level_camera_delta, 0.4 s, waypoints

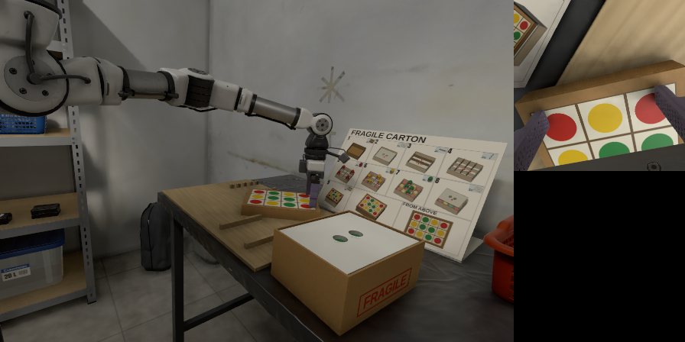R 182 247 766, 0 100 0, -11 0 -99, 110. Base. Camera 302, 1 22 98, 100 -6 0

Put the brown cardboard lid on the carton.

R501505498
